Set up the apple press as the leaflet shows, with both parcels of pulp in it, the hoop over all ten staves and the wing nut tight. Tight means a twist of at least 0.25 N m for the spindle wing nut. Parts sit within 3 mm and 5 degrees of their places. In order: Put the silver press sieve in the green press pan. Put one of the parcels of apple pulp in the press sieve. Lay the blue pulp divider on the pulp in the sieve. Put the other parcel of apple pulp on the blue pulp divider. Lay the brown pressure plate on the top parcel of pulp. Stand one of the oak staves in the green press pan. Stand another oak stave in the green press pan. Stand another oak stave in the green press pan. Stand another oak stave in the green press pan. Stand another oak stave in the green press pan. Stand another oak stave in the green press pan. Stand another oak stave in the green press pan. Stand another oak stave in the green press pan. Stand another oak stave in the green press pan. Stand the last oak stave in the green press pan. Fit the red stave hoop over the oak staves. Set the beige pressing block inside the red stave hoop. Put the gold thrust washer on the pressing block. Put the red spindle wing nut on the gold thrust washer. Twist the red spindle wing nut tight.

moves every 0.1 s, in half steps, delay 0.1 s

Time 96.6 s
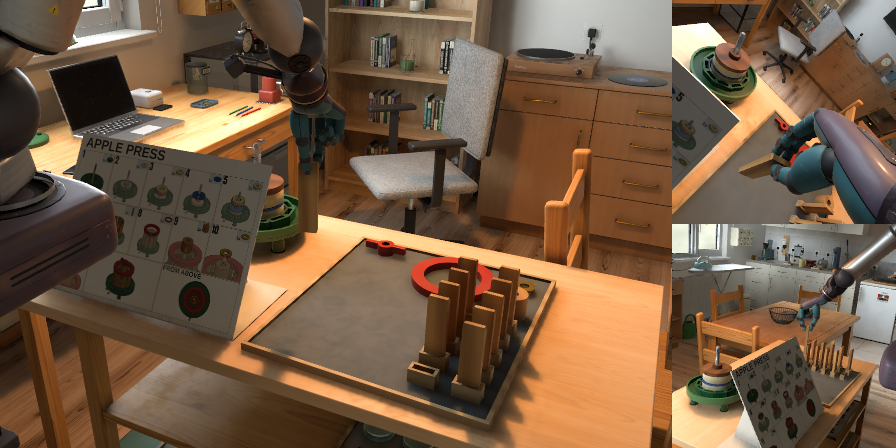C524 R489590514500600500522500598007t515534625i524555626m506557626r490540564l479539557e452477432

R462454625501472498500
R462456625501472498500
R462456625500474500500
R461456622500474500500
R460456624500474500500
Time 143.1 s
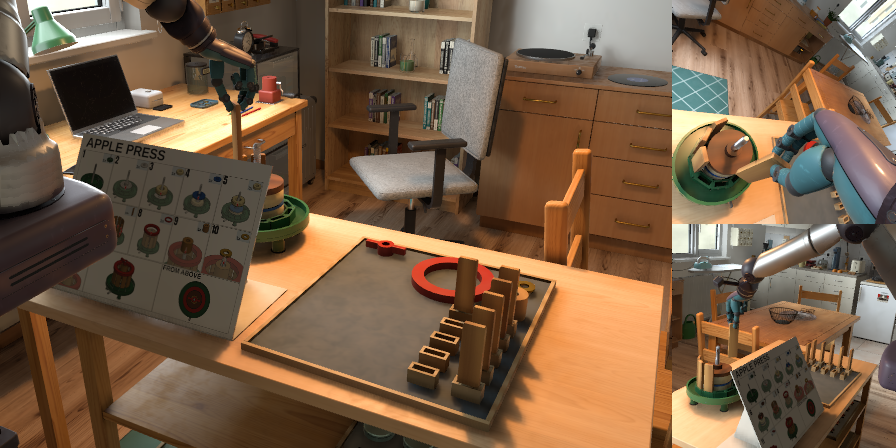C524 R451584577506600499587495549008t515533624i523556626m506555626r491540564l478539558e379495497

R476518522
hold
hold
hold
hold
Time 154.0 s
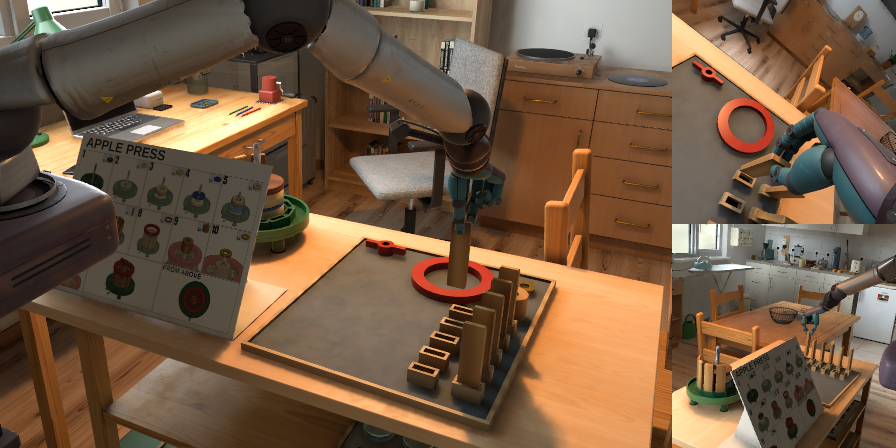C524 R553614504500600500545500589008t515533625i524555625m506556626r490540564l479539558e485518427

R388464556
R388464556
R394466552
R411470543
R431478532
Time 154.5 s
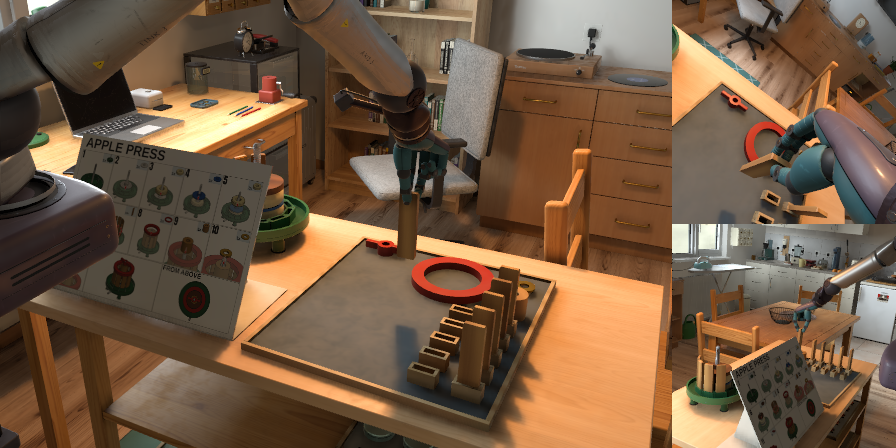C524 R532606515500600500545500589008t515533625i524555625m506556626r490540564l479539558e477501434

R458486519
hold
hold
hold
hold
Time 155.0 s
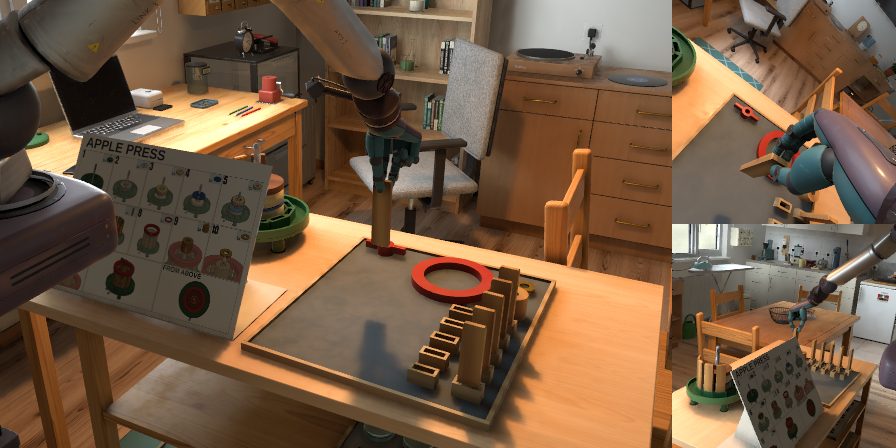C524 R521603521500600500545500589008t515533625i524555625m506556626r490540564l479539558e472495438

R488492514
R476484533
R460474561500502500500
R447468582498504499500
R436464597
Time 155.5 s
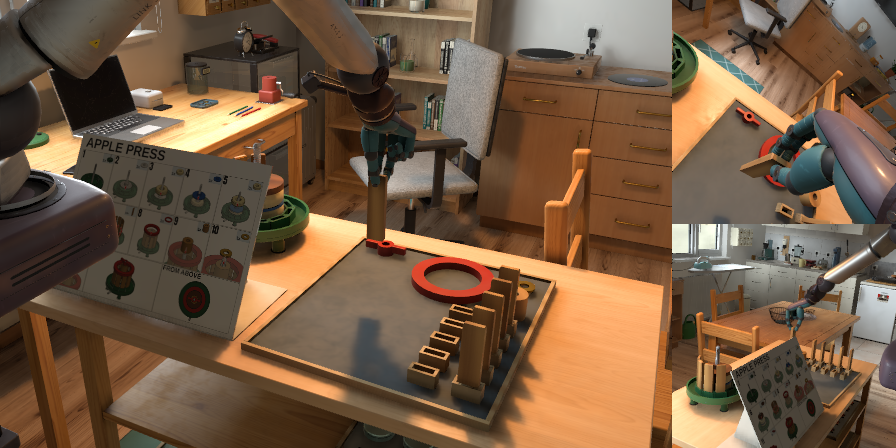C524 R519601524500600500545500589008t515533625i524555625m506556626r490540564l479539558e470494442

R431462606499504497500
R430462608500504500500
R429462609500506500500
R429462609
R427464609498504499500
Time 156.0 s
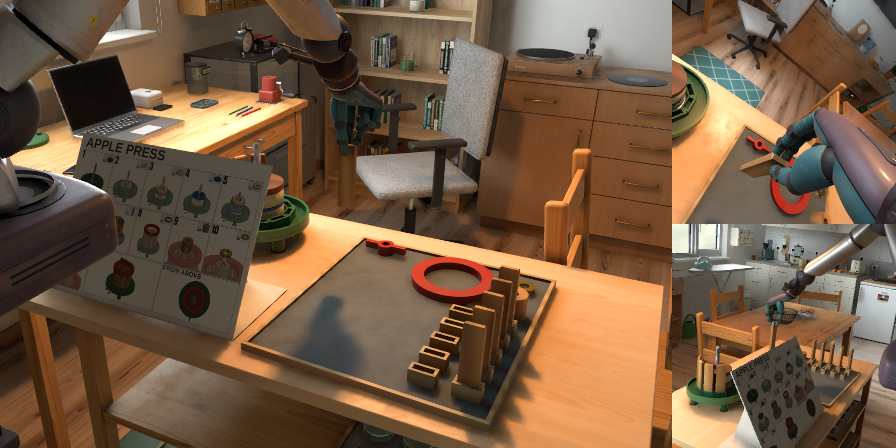C524 R505594547500600499548501588008t515533625i524555625m506556626r490540564l479539558e458488461

R427466609498504499500
R429470611498504499500
R429472611500506500500
R429476611
R429480611500504500500
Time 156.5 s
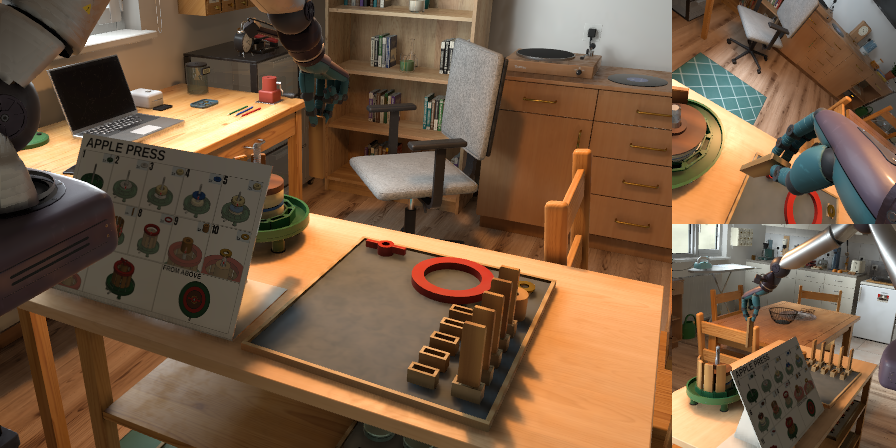C524 R490587570499600498551502586008t515533625i524555625m506556626r490540564l479539558e445488479

R429484611498504499500
R429486611498504499500
R429488609498504499500
R432494602500504500500
R442500589501504498500
